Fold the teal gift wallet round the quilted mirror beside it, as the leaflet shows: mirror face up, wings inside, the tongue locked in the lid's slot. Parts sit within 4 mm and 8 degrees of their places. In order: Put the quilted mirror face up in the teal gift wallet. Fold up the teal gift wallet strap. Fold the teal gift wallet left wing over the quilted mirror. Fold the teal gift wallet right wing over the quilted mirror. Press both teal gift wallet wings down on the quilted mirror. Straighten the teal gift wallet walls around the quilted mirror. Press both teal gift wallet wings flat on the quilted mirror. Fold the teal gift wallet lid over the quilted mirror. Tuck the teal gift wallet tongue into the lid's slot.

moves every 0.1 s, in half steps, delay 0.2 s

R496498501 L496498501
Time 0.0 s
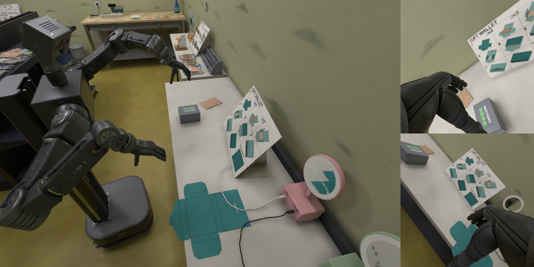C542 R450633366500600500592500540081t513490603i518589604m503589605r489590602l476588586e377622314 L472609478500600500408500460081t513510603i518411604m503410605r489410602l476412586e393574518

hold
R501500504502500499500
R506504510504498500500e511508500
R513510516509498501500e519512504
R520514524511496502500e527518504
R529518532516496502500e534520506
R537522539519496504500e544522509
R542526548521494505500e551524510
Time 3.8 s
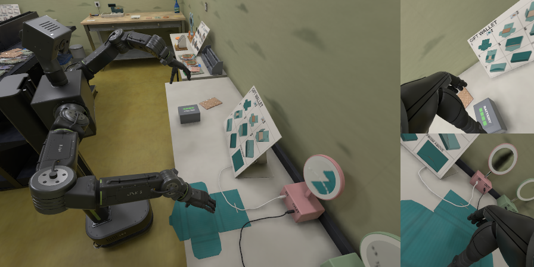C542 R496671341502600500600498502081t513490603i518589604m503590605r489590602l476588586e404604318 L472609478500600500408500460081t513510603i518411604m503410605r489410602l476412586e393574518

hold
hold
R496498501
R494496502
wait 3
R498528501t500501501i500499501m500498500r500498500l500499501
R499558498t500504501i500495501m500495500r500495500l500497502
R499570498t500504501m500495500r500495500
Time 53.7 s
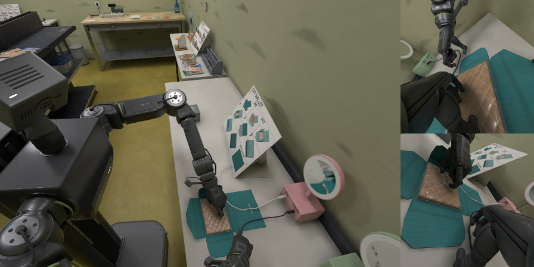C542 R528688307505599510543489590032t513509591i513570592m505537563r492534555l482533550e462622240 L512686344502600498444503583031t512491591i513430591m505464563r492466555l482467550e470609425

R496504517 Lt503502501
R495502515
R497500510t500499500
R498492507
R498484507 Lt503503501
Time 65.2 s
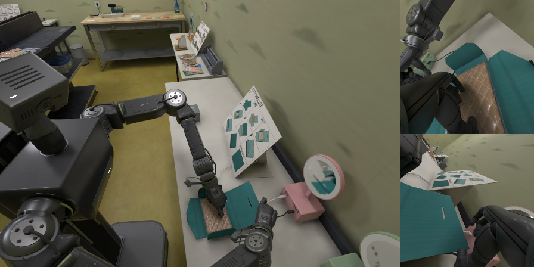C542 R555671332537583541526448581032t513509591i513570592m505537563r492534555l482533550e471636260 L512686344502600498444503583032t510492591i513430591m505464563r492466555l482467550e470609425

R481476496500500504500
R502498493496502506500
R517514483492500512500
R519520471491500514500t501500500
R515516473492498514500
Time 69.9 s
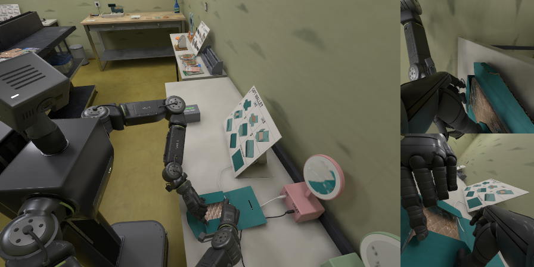C542 R521680335509593536523463590032t513509591i513570592m505537563r492534555l482533550e464631246 L502680338570571507486505599061t512511603i513411604m505464563r492466555l482467550e468621428

R601456463490514487500e527474526 L499504498504494500500
R629470467490516485500e539484551 L498502501
R643492477490516485500e547498578 Lt502499500
R646512489490518485500 L499500503500500500500i501500500
R634540504489518483500
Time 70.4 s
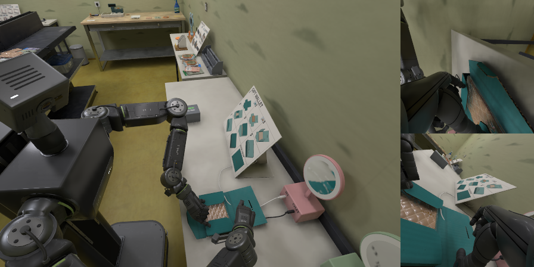C542 R540675329519593531527465590032t513509591i513570592m505537563r492534555l482533550e469628252 L502681338569571514481500598060t512510603i512411604m505464563r492466555l482467550e470620424

R614562518489518483500 L498500501
R574558521 Lt502499500
R538538515 Lt502498500
R513516506 Lt502497500i500498499
Lt502497501
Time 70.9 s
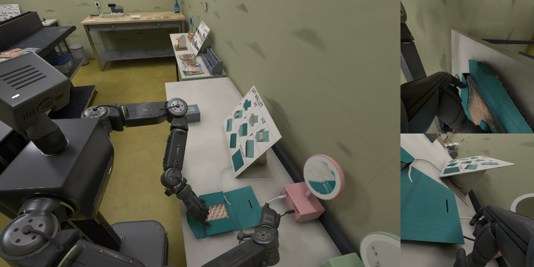C542 R561683331529593524532467589032t513509591i513570592m505537563r492534555l482533550e476634273 L502681338569571514481500598059t513509603i513413604m505464563r492466555l482467550e470620424

R497500499497502499500 Li500497499
hold
R498498501 Lt501499500
Li501497499
hold
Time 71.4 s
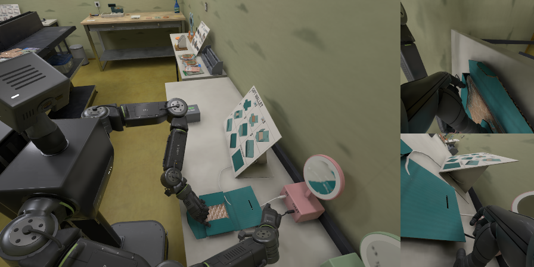C542 R562684331530593522533468589032t513509591i513570592m505537563r492534555l482533550e476634274 L502681338570571514481500598058t514507603i512410604m505464563r492466555l482467550e470620424

Lt500499501i501499500
Li501500500
Lt500499500i501501500
R494498500
R492496501 Li501501501
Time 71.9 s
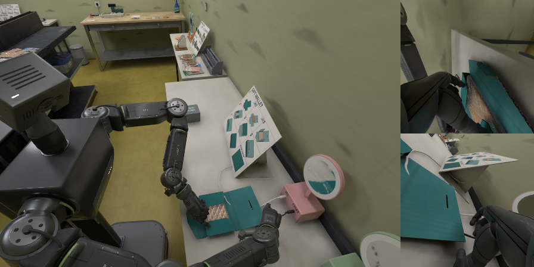C542 R562684331530593522533468589032t513509591i513570592m505537563r492534555l482533550e476634274 L502681338570571514481500598058t513507604i513409603m505464563r492466555l482467550e470620424

hold
hold
Li500502501
hold
hold
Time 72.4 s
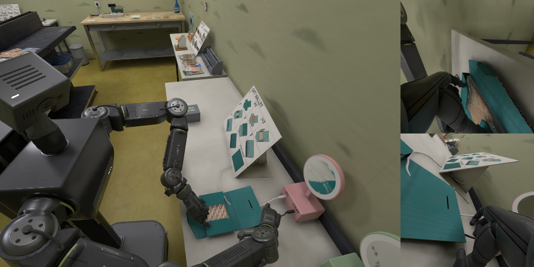C542 R561684331530593522533468589032t513509591i513570592m505537563r492534555l482533550e476634273 L502681338570571514481500598057t513507603i513410603m505464563r492466555l482467550e470620424

Lt502499501
hold
hold
Lt501500499
hold
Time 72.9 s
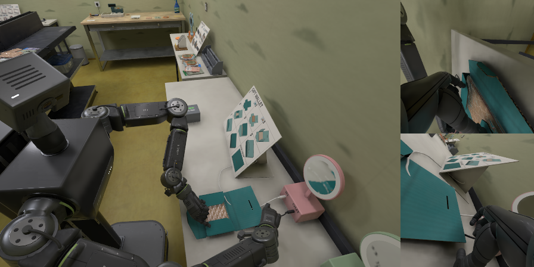C542 R561684331530593522533468589032t513509591i513570592m505537563r492534555l482533550e476634273 L502681338570571514481500598057t513506604i513411604m505464563r492466555l482467550e470620424

Lt501500499
Lt502499501
Lt502499501i500501501
hold
hold
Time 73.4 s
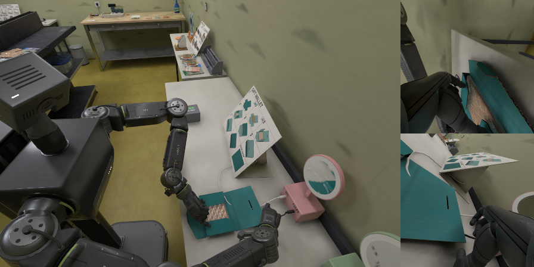C542 R561684331530593522533468589032t513509591i513570592m505537563r492534555l482533550e476634273 L502681338570571514481500598057t513506603i513411604m505464563r492466555l482467550e470620424

Lt501500500
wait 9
Lt501501499i500501500
Li500502500
Lt501500500i500503501
Li501503501
Lt501495503i501509503
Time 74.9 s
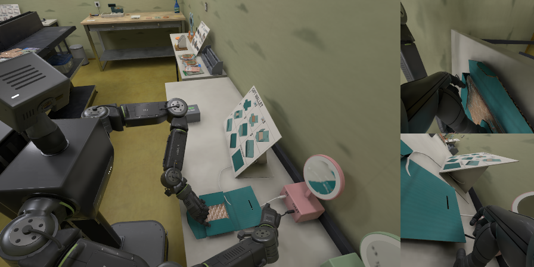C542 R561684331530593522533468589032t513509591i513570592m505537563r492534555l482533550e476634273 L502681338570571514481500598056t513507603i513413604m505464563r492466555l482467550e470620424

L498500505t501496501
L498500507i500508502
L498500507
hold
Li500501500
